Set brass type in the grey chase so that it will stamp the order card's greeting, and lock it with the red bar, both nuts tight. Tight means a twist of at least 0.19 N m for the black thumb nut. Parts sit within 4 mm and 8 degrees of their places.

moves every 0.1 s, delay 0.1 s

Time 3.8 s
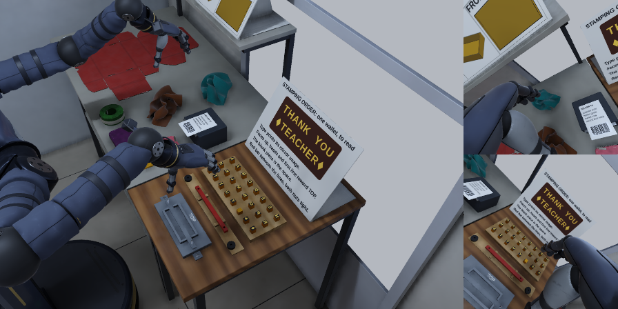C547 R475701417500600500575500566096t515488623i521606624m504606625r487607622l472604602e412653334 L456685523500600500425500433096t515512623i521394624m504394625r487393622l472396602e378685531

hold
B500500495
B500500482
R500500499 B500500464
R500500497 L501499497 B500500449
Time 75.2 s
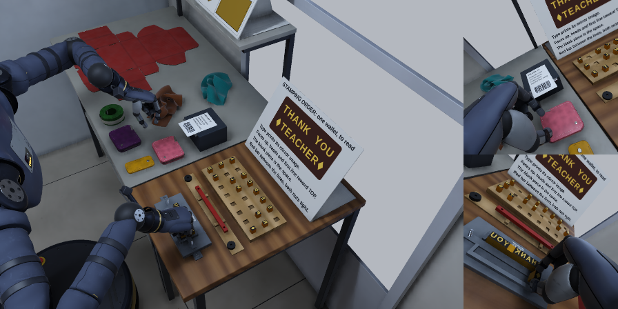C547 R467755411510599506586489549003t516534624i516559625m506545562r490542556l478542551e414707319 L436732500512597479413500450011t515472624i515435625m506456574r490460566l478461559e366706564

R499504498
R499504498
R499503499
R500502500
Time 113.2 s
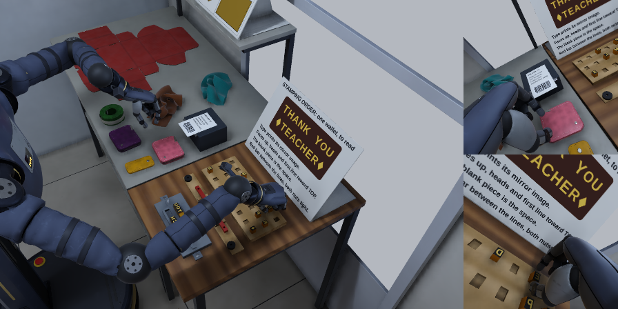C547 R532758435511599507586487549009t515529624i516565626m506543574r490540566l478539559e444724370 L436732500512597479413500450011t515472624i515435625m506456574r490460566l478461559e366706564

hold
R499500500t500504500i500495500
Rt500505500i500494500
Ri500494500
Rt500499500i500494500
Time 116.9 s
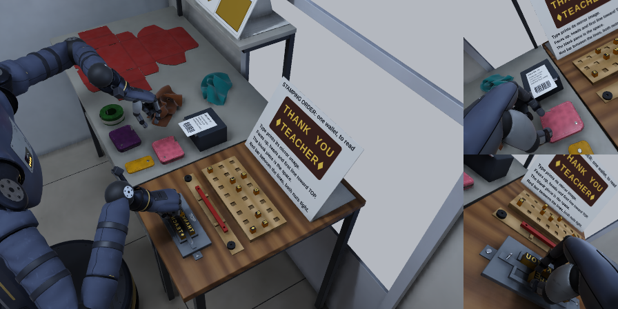C547 R457756427510599505588489547003t515533624i517558626m507545563r490542556l478542551e422726334 L436732500512597479413500450011t515472624i515435625m506456574r490460566l478461559e366706564

R499504499
hold
R500501500t503512497r500501500
hold
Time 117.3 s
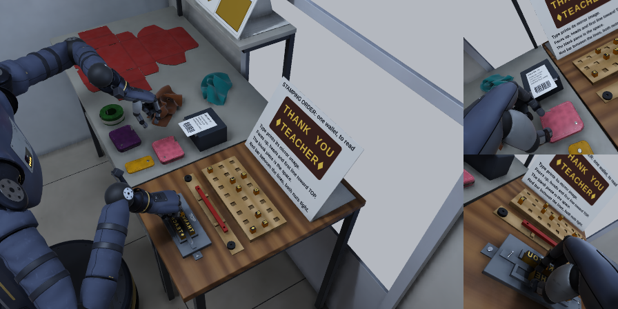C547 R457757427510599505588489547003t515534624i516559626m507545563r490542556l478542551e422726333 L436732500512597479413500450011t515472624i515435625m506456574r490460566l478461559e366706564

hold
Rt502509497i501491497
R499500500t500503499i500497499
R499499500t500499500i500501500
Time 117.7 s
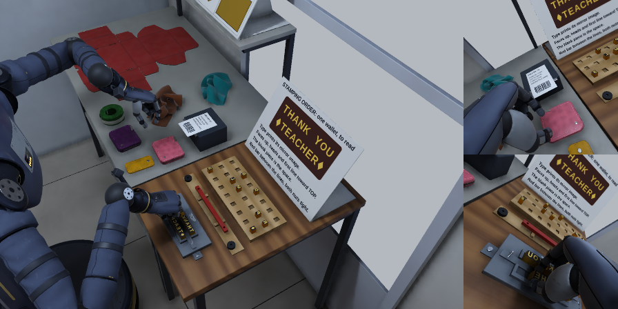C547 R457758427510599505588489547003t516533625i516558626m507545563r490543556l478542551e422726333 L436732500512597479413500450011t515472624i515435625m506456574r490460566l478461559e366706564

R499498500t500498500i500502500
R500496500t500497500i500503500
R501493500t500496500i500504500
R505488499
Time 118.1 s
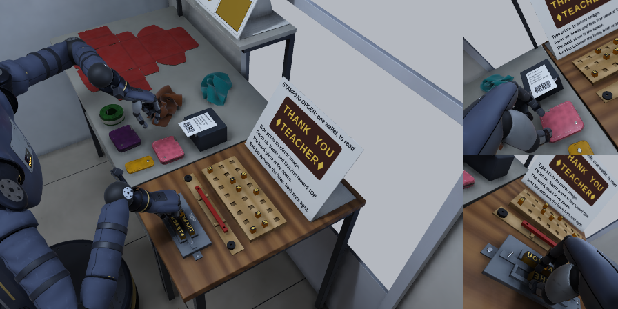C547 R457756427510599505588489547007t516531624i516562626m507545563r490543556l478542551e422726334 L436732500512597479413500450011t515472624i515435625m506456574r490460566l478461559e366706564

R512484499t500499500m500500502r500498502l500499502
R527487498i499501500m500500504r500497504l500499503
R539493497m500500507r500498506l501497504e508492503
R546497497t499500500m500499507l501499505e508494503
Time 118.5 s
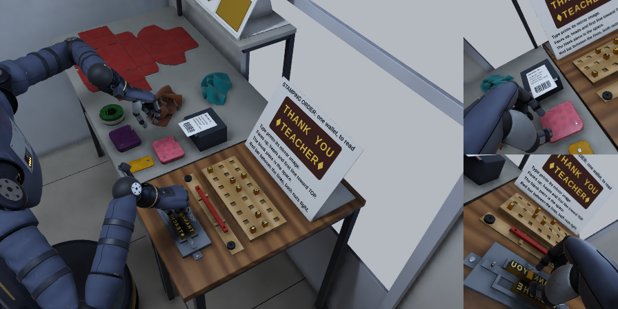C547 R466751426510599505588489547011t516529624i516565626m507544565r490540559l478541553e424724334 L436732500512597479413500450011t515472624i515435625m506456574r490460566l478461559e366706564

R549499496501499499500m500500504r500500503
R549500496m500500502r500500502l500500503
R549500496m500500502r500500502
R550500496501499499500r500500502l500500502
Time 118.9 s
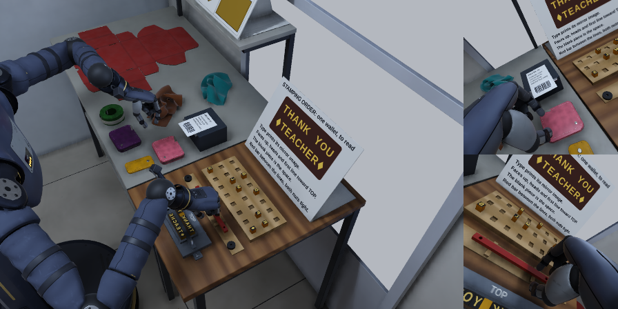C547 R487751425510599505587489548010t515529625i515565626m507544571r490540563l479539558e428722337 L436732500512597479413500450011t515472624i515435625m506456574r490460566l478461559e366706564

R550500497m500500502r500500502
R549500496m500500502r500500502
R548500496500499499500
R547501497
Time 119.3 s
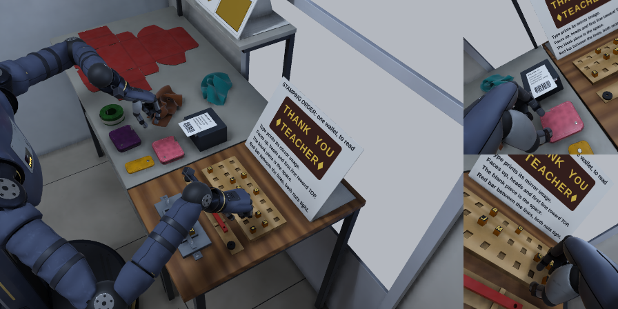C547 R509750423510599506587488549010t515529625i515565626m507544573r490540566l478539559e434722345 L436732500512597479413500450011t515472624i515435625m506456574r490460566l478461559e366706564

R543504497
R532508497
R520512498
R509514499
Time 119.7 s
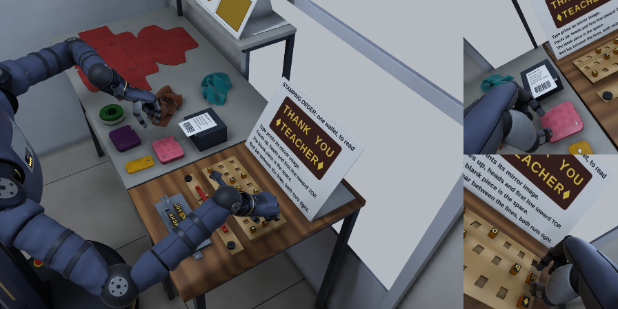C547 R525752422510599507586488549010t515529625i515565626m507544574r490540566l478540559e439722355 L436732500512597479413500450011t515472624i515435625m506456574r490460566l478461559e366706564

R502513500
R500510500500500499500
R500507500
R500504500
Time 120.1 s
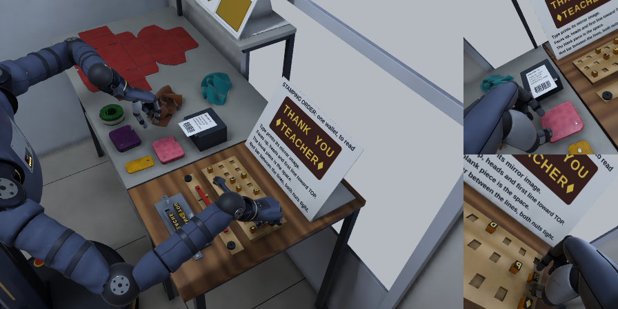C547 R527758421511599506586487549010t515529625i515565626m507544574r490540566l478540559e439724356 L436732500512597479413500450011t515472624i515435625m506456574r490460566l478461559e366706564

hold
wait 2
Rt500506500i500493500
R499500500
Ri501492500
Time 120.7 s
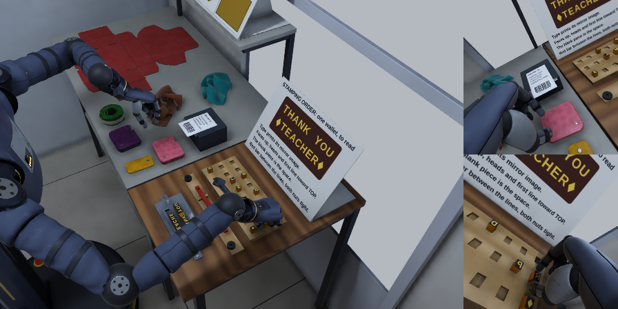C547 R527759421511599506586487549009t515530625i515564626m507544574r490540566l478540559e439724357 L436732500512597479413500450011t515472624i515435625m506456574r490460566l478461559e366706564

R500500500t500501499i501495499
Rt500505498i501492497r500500499
Rt501511497i502489496m500500497r500500497l501500498
Rt502515496i502488496
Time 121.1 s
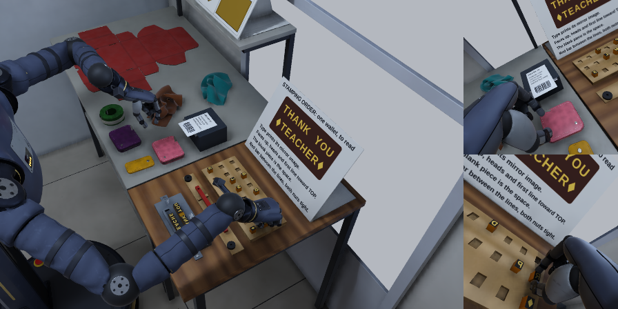C547 R527759421511599506586487549004t515532624i516558626m507544574r490540566l478540559e439724356 L436732500512597479413500450011t515472624i515435625m506456574r490460566l478461559e366706564

Rm500500497r500500497l501500497
R500495500i502488496m500500497r500500497
R499487500m500500497l500500498
R492479501i502487495m500500497r500500497l500500498
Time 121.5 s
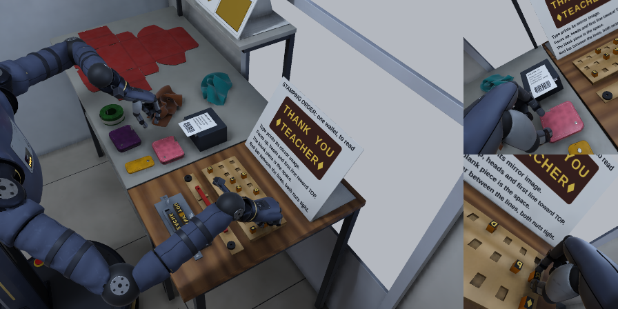C547 R527757421511599506586487549003t515533624i516558626m507544570r490540562l479540556e439724356 L436732500512597479413500450011t515472624i515435625m506456574r490460566l478461559e366706564

R480476502m500500497l500500498e497492486
R468481504t502512496m500500497r500501497l500501498e493494480
R457491506
R450498507m500500497r500501498l500501498
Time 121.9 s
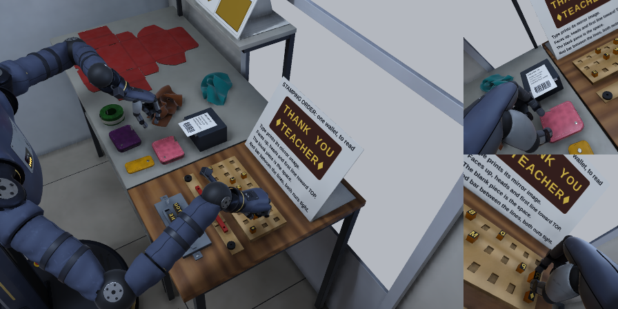C547 R516749423512599506586487549003t515533624i516558626m507544566r490540559l479540554e438721351 L436732500512597479413500450011t515472624i515435625m506456574r490460566l478461559e366706564

R449499507
R449500507
R449500507i502488496m500501498r500501499l500501499
R449500507
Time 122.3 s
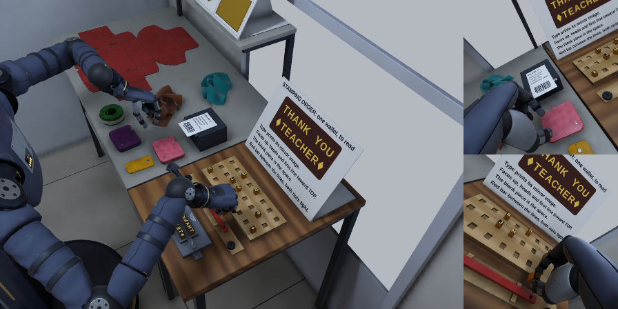C547 R494748426512599507586487549003t515533624i516557626m507544564r490541557l478541552e432722342 L436732500512597479413500450011t515472624i515435625m506456574r490460566l478461559e366706564

R449500507
R449500507t502513496r499501499l500500499
R448500507
R452503507
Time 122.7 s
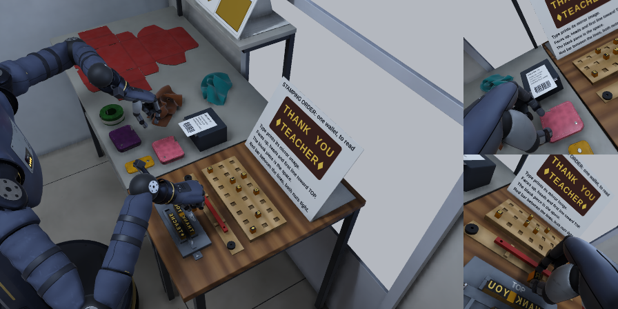C547 R471748429512599507586487549003t515533624i517558626m507545562r490542556l478542551e427723337 L436732500512597479413500450011t515472624i515435625m506456574r490460566l478461559e366706564

R458507505e496505500
R470512503
R487515499
R497513498
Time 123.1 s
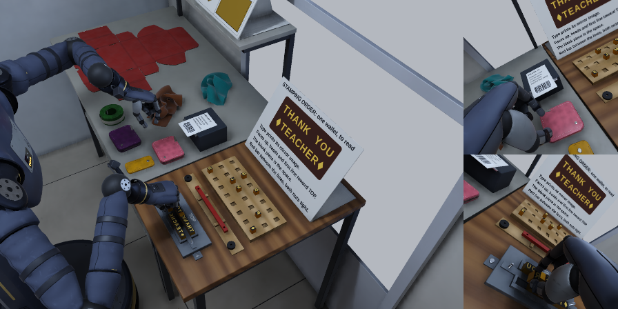C547 R456751431511599507586487549003t515533624i517558626m507545562r490542556l478542551e425726337 L436732500512597479413500450011t515472624i515435625m506456574r490460566l478461559e366706564

R500507499
hold
hold
hold
R501501499499502501500
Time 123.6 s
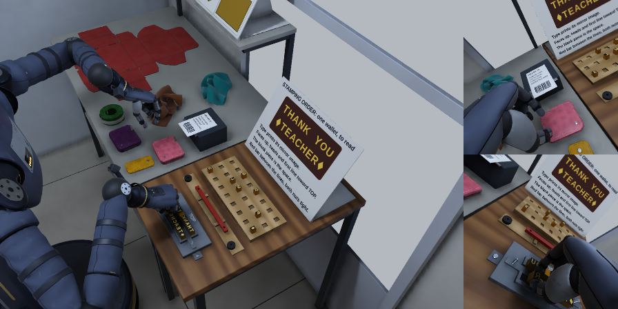C547 R456755431511599507586487549003t515533624i517558626m507545562r490542556l478542551e424727336 L436732500512597479413500450011t515472624i515435625m506456574r490460566l478461559e366706564

R501503499498503502500
R500504499
R499504499
R500504499500501500500
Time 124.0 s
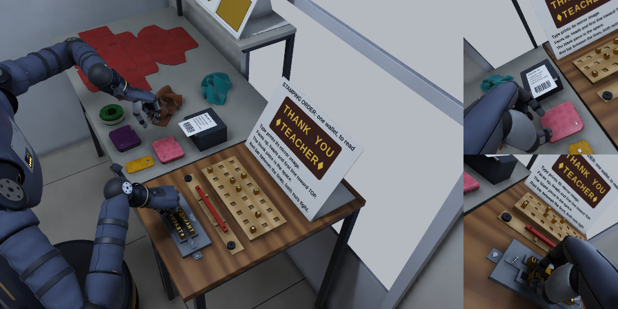C547 R456756430509599505587490547003t515533624i517558626m507545562r490542556l478542551e424727337 L436732500512597479413500450011t515472624i515435625m506456574r490460566l478461559e366706564

R500503500
R500502500
hold
hold
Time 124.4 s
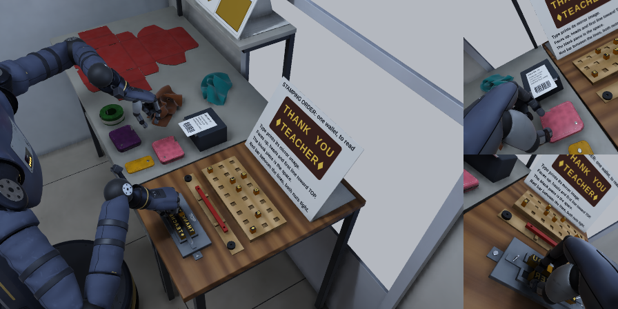C547 R456757430509599505588490547003t515533624i517558626m507545562r490542556l478542551e424728337 L436732500512597479413500450011t515472624i515435625m506456574r490460566l478461559e366706564

hold
R499500500t501507498i500494498
Rt500499500i500499500
Rt500498500i500502500
R499499500t500497500i500503500
R499496500t500497500i500504500
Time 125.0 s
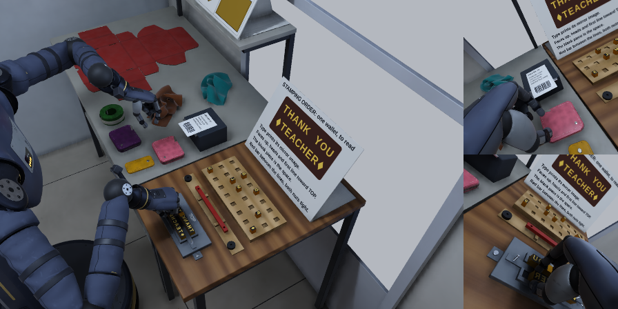C547 R456758430509599504588490547006t515531624i516560626m507545562r490542556l478542551e423728337 L436732500512597479413500450011t515472624i515435625m506456574r490460566l478461559e366706564

R501492500t500496500
R506487499t500499500
R514484497i499503500m500500502r500498502l500499501
R529487494i499502499m500499507r500498506l501498505
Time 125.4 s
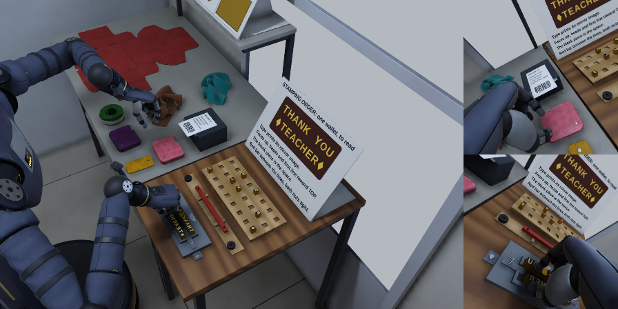C547 R457753430509599505588490547011t515528624i516563626m507545562r490542556l478542551e425727337 L436732500512597479413500450011t515472624i515435625m506456574r490460566l478461559e366706564

R542493491500499500500m500499505l501499504
R549498489m499499508l501498504
R551499488501499499500r500500502l501499504
R551500489m499500505r500500502l500499504
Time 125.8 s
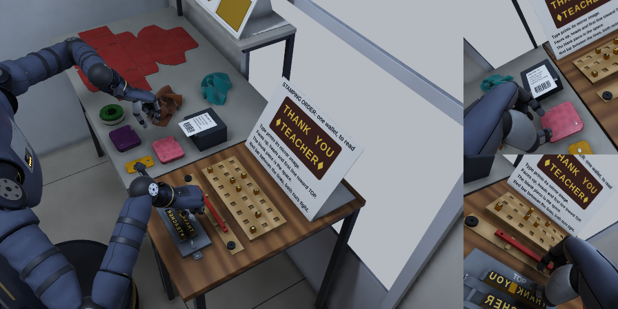C547 R476751425509600504587490548011t515529624i515565625m506543570r490540562l478539556e426723336 L436732500512597479413500450011t515472624i515435625m506456574r490460566l478461559e366706564

R551500489501499499500m500500502
R551500489501499499500m500500502r500500502e509496508
R551500489501499498500r500500502l501500501
R549501490
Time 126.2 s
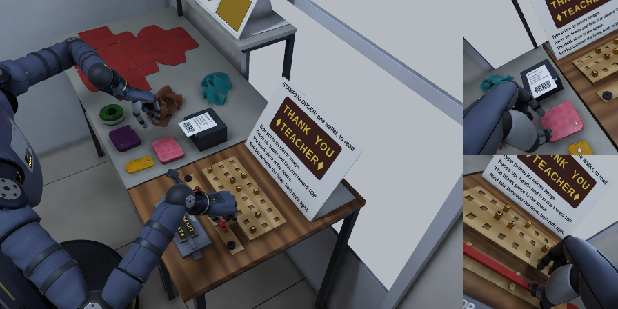C547 R499750420510599506587489549010t515529624i515565625m506543574r490540564l478539559e429721338 L436732500512597479413500450011t515472624i515435625m506456574r490460566l478461559e366706564

R544503490r500500502
R534508493
R522513496
R510514498500500499500
